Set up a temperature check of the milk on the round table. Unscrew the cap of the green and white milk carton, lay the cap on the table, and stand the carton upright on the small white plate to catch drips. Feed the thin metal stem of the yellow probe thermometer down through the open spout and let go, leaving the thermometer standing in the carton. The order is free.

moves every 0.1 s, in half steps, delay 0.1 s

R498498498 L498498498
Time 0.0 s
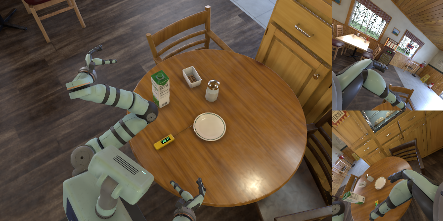C558 R507726319467534588590540518081t513490603i518589604m503589605e547747245 L434703437573525564566497425081t513510603i518411604m503411605e470740395

L498498498500500502500
L498500500503500508500
R498496500 L498502504506502519500
L497506508508502533500
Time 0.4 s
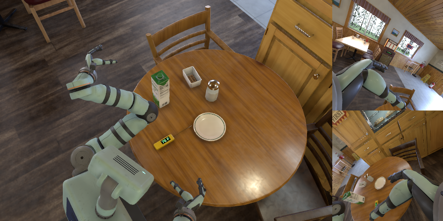C558 R507726319467534588590540518081t513490603i518589604m503589605e547747245 L434703437572528564566501425081t513510603i518411604m503411605e470741395

L497512510512502549500e491538527
L500516514516504563500e484548536
L498518516517504574500e483554538
L496520519517504589500e479558539
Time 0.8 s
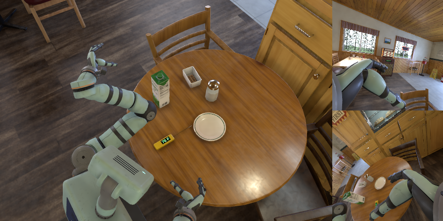C558 R507726319467534588590540518081t513490603i518589604m503589605e547747245 L433707440557549566557535426081t513510603i518411604m503411605e468747400

L492522521518504601500e473564542
L491524521518506613500e465570545
L489524524517506625500e459574543
L489520526516504635500e451574540
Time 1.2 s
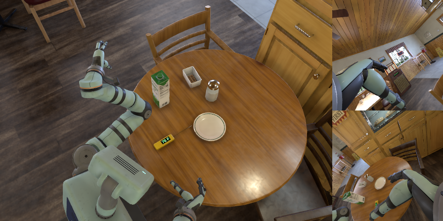C558 R507726319467534588590540518081t513490603i518589604m503589605e547747245 L431713445508568573507573432081t513510603i518411604m503411605e462759409

L489516524515504643500e442576539
L491510523514504649500e434574538
L499504522515502655500e429570533
L509502521514502662500e423568528
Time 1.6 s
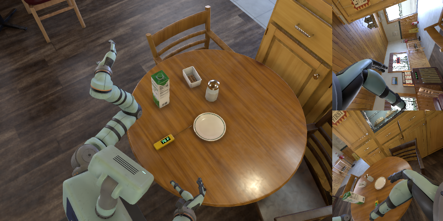C558 R507726319467534588590540518081t513490603i518589604m503589605e547747245 L427716451448531579433542439081t513510603i518411604m503410605e450775417

L521502520512502664500e418560522
L530502516512502664500e416552518
L544510515514502662500e417546512
L556520513513504658500e416540508
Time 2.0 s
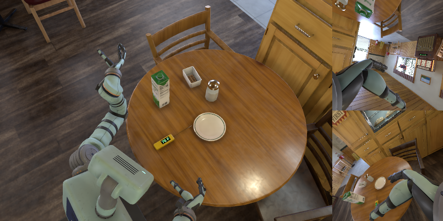C558 R507726319467534588590540518081t513490603i518589604m503589605e547747245 L434715456459455579436452440081t513510603i518411604m503410605e432788422

L564532512513508654500e418530504
L565546508514510649500e422524501
L565558504513512641500e427518499
L559568503512514630500e433512498
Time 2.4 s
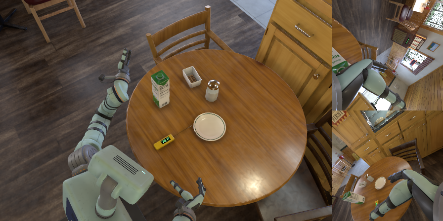C558 R507726319467534588590540518081t513490603i518589604m503589605e547747245 L451724459532441574514426435081t513510603i518411604m503410605e413794424

L550572500513516619500e439508495
L542574499511518607500e447504494
L532572496509518594500e453500494
L521568493508518582500e461500495
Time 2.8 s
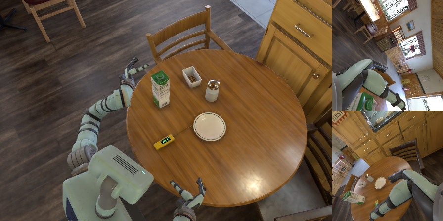C558 R507726319467534588590540518081t513490603i518589604m503589605e547747245 L463742459575486564557465425081t513510603i518411604m503410605e399796423

L515558494506516568500e469498498
L509546495504512552500e477496497
L505532495502510536500e486496498
L501516494500506520500e492498499
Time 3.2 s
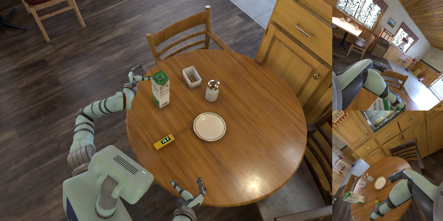C558 R507726319467534588590540518081t513490603i518589604m503589605e547747245 L467756458580521556558496418081t513510603i518411604m503410605e391795422

L500506496499502508500
L500496498500500502500
L498496498
hold
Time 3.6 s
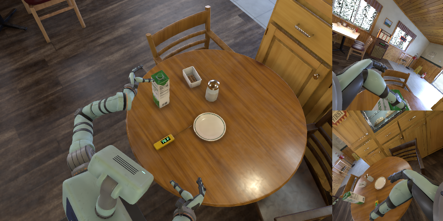C558 R507726319467534588590540518081t513490603i518589604m503589605e547747245 L467758458580526554556500417081t513510603i518411604m503410605e389794422

R498498498
R498500498 L500498498
R500500498e497506492 L500500498e501502490
Re494504487 Le498498480
Re492504483 Le495494476
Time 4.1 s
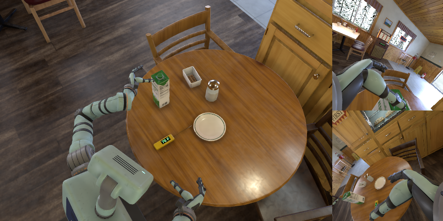C558 R507727320467534588590540518081t513490603i518589604m503589605e547747245 L467758458580526554556500417081t513510603i518411604m503410605e389795421

Re492504483 L498498496e495496476
R500498498e490502485 Le496494480
R500496498e493500489 L500498500e498494486
Le501498492
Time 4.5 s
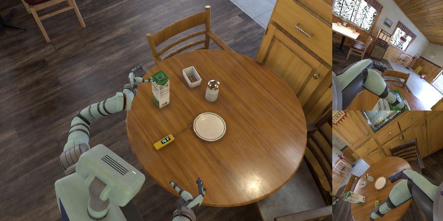C558 R506726319467534588590540519081t513490603i518589604m503589605e545747241 L467758458580526555556500417081t513510603i518411604m503410605e387793416

hold
R498498498
hold
hold
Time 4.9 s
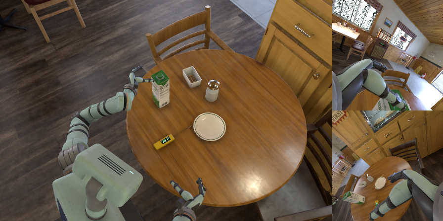C558 R507727319467534588590540518081t513490603i518589604m503589605e544747240 L467758458580526554556500417081t513510603i518411604m503410605e387793415

hold
hold
Ri501500500
Ri502500500m501500500
Rm502500500
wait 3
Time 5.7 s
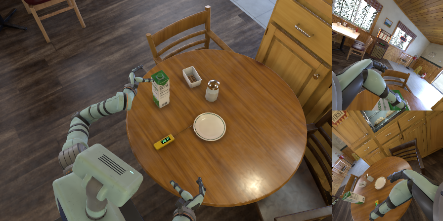C558 R507726319467534588590540518081t513490603i520589604m505589605e544747240 L467758458580526554556500417081t513510603i518411604m503410605e387792415

hold
R500500502496500498500 L502502500
R501502508492502497500 L504510502
R500506518483504496500 L509524505500502500500
R501512526475508497500 L515536508
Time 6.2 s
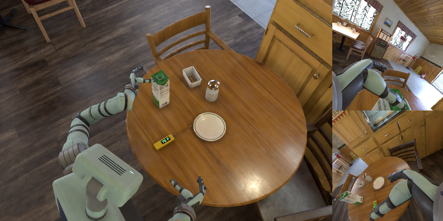C558 R507727321468539587590540515081t513490603i520589604m505589605e544745241 L468760459580526554556500417081t513510603i518411604m503410605e388793414

R504514532471512495500 L521546509
R504516534469514494500 L524554513
R502516534467516494500 L526558513500502500500
R502516534467520496500 L526558513
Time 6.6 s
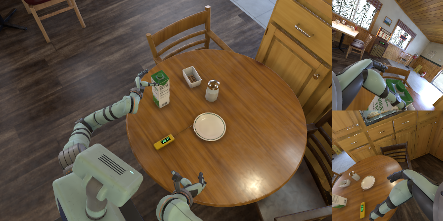C558 R508732328478559578593538498081t513490603i520589604m505589605e543732248 L473772462580526554556500417081t513510603i518411604m503410605e390800410

R502514530471524495500 L522554511502502498500
R501514528473526497500e475440545 L519550510
R501512524476528499500e471442542 L517542508500502500500
R500508520480528498500e469448540 L515534506
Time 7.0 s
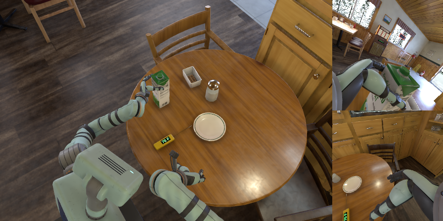C558 R509737335492576565591533473081t513490603i520589604m505589605e538717259 L478784465581526553555500416081t513510603i518411604m503410605e392807405

R500506516484524500500e472458534 L511524505
R499504512490518501500e479470523 L506514501
R500500504496510500500 L502504498
hold
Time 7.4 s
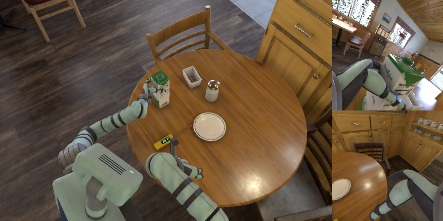C558 R510739339502582557585529455081t513490603i520589604m505589605e531707267 L480790466581526552554500416081t513511603i518411604m503410605e394809403

R500498496
hold
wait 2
R498496496 L498494496
R497494494 L498492496
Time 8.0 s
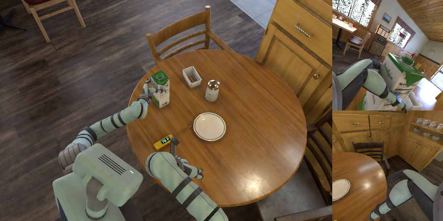C558 R510739339503582556584529454081t513490603i520589604m505589605e531707267 L480790466581526552554500416081t513511603i518411604m503410605e393809403

hold
L500494496
hold
hold
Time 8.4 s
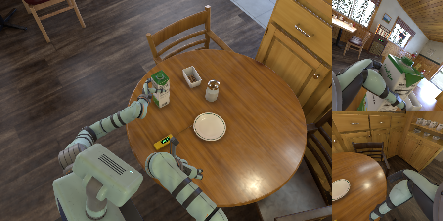C558 R510739338503582557584529454081t513490603i520589604m505589605e531706267 L480789466581526552554500416081t513511603i518411604m503410605e393809403

R500500500498504500500t500503501i500494501m500497500 Lt500497501i500503501m500503500
R500502504494508501500t500504501m500495500 Lt500495501i500505501m500505500
R501504508492514501500t500504501m500495500 Lm500505500
R501506512488522501500m500498500 Lt500495500i500505500m500505500
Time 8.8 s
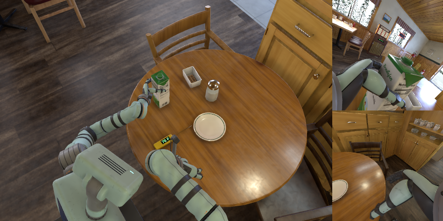C558 R510739339505584554582527450080t513492604i520583605m505586605e530706268 L480789466581526552554500416080t513507604i518415605m503414605e393809403

R502506514486528504500t500506501i500497500m500497500e470476536 Lt500494500i500505500m500505500
R500508516486532504500t500502500i501500500m500498500e466476538 Lt500494500i500505500m500505500
R500506514488534503500i500501500e466478538 Lt500494500i500505500m500505500
R501504512489534505500e468482538 L500494498t499499500i500505500m500505500
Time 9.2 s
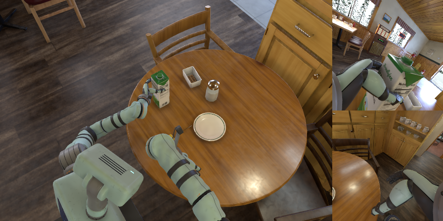C558 R511742343513590542568523430073t513497605i520582605m505583605e524701276 L480789466581526552554500416068t513501604i518421605m504420605e393810403

R501506512489534505500 Li500501500m500505500
R501506512491534505500 Li500499500m500505500
R501506512491536505500e470494536 L500490498t501497500i500501500m499500500
R501504512493536507500e470496536 L500480496t501484501i500509501m500503500
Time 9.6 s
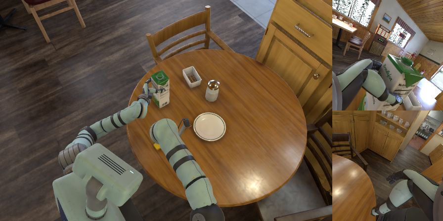C558 R511744346519594530546519413075t513496604i520583605m505583605e517698284 L480789466581526552554500416067t512502604i518422605m503424605e394809403

R499504510493534507500e472498534 L499470490t502471499i500518500m500507500
R501504508493534507500e474500533 L504462479500502500500t503463495i500523498m501512498
R501502508495536507500e476504533 L509460461500506500500t504465496m501513499
R501504508495536507500e478508531 L515466440502508500500i499523497m501514498
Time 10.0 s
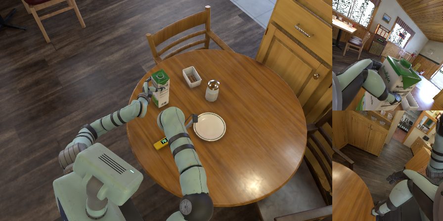C558 R512745349520596518519514403075t513496604i520583605m505583605e510697292 L481783463582526551553500415062t511498604i518424606m503423605e394807405

R503504508497536506500e478508531 L520478419502510500500i499523498
R503504506497536506500e477508529 L525486406500512500500t505465495m500513498
R501504506497534508500 L526490400500512500500
R501504506497534508500 L526492396500512500500
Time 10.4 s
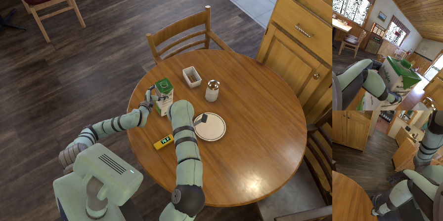C558 R512747351519598509490511401075t513496604i520583605m505583605e505698298 L486780445585526545547500412062t511498605i518424605m503423605e397808405

R503504506499536506500e487516528 L528492396500514500500
R503504506499536506500 L528494396500514500500
R501502506499536508500 L528492396500514500500
R500502504501536508500 L528492396500514500500
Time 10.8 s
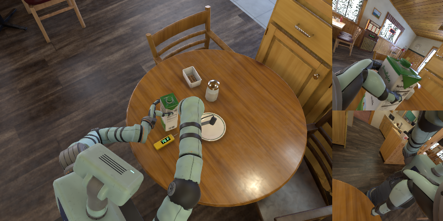C558 R513748353514599502463507407075t513496604i520583605m505583605e503701303 L492780423589526537538500408062t512498605i518424605m503423605e404812402

R502504504501536506500 L528494396500514500500
R500504504501536508500 L528492396502514500500
R500504504501536508500 L528492396502512498500
R500504502501536506500 L528494396500512500500
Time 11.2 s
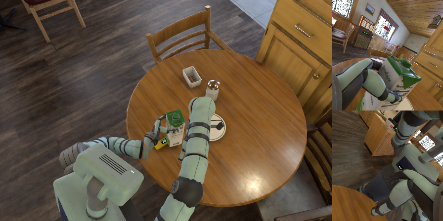C558 R513749355508600499438504422075t513496604i520583605m505583605e505705305 L499779401592526528529500404062t512498605i518424605m503423605e416816394

R500504502503536506500 L528492396500514500500
R500504500503538506500 L528494396500514500500
R500502500503536506500 L526496398500514500500e542504447
R500502500505534505500 L524498402500512500500e540494463
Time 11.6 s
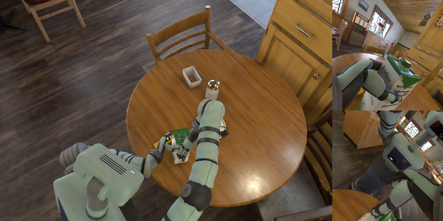C558 R514751356504600498418502442075t513496604i520583605m505583605e512710304 L505779378594526520520500402062t512498605i518424605m503423605e428821378

R498502500505528505500 L522506413500508498500e532496464
R498500500502522504500 L517512423500506498500e522502463
R498500500500512502500 L513514442500506500500
R498498498 L509514461
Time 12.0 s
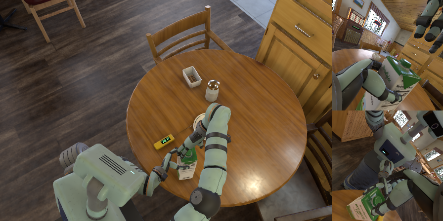C558 R514751357500600500409500459075t513496604i520583605m505583605e518712300 L510781360596525514515500401062t512498605i518424605m503424605e435822368

L504508479
L499500492
hold
hold
hold
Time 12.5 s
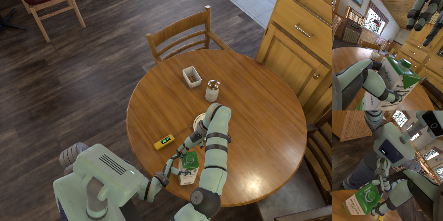C558 R514751357500600499409500459075t513496604i520583605m505583605e518713300 L511783356596526513514500401062t512498605i518424605m503423605e435822366

hold
R496498497
Re496500502 L496498498
hold
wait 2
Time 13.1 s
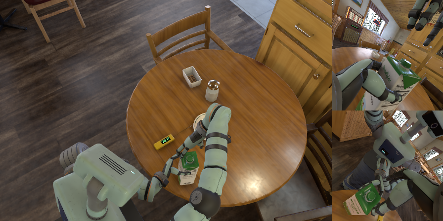C558 R514751357500600499409500459075t513496604i520583605m505583605e518712300 L511783356596526513514500401062t512498605i518424605m503423605e435822366

R496506497 L498500500
R494516497 L498506500500500498500
R493530495 L498512498
R493540495502500500500 L496514498500500498500
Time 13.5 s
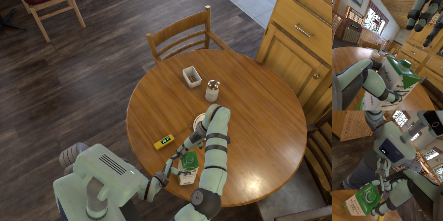C558 R513753357500600499409500459075t513496604i520583605m505583605e519713299 L511785357596525513514500401062t512498605i518424605m503423605e434822367

R493540495 L496514498
R493536495 L498510498500500498500
R494520497 L498506498
Lt501466495m500512499
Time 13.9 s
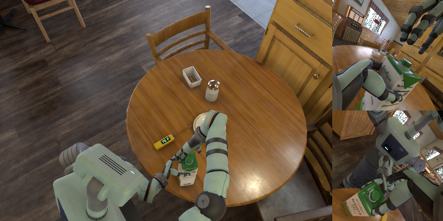C558 R512762357500600500409500459075t513496604i520583605m505583605e522716298 L511788356596524513514500401062t514498605i518424605m504424605e432822370

hold
R500498498
hold
hold
hold
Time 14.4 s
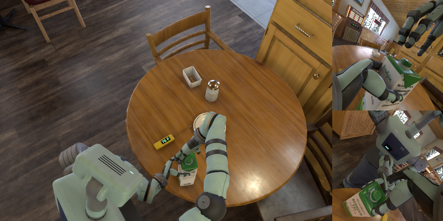C558 R512763357500600500409500459075t513496604i520583605m505583605e523717298 L510788356596523513514500401062t514498605i519424605m504424605e432822370

hold
R500498500
hold
R500496500
hold
Lt499466495
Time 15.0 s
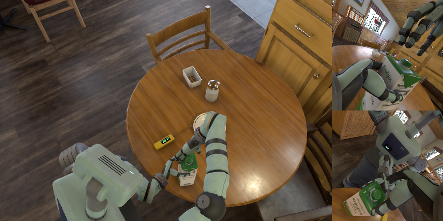C558 R512763357500600500409500459075t513496604i520583605m505583605e523717298 L510788356596523513514500401062t514498605i519424605m504424605e432822370

hold
R500508498t500506500i500495500m500494500
R500526498t500511500i500489500m500489500
R500534498t500512500i500488500m500488500
R498530498t500511500i500489500m500488500
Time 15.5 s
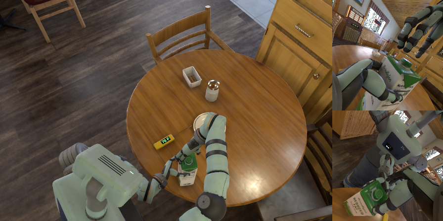C558 R512766357500600500409500459065t513501605i520578606m505578605e523718298 L510788356596523513514500401062t514498605i519424605m504424605e432822370

R498520498t500512500i500489500m500488500
R500510498t500512500i500488500m500488500
Rt500510500i500488500m500488500
Rt500510500i500488500m500488500
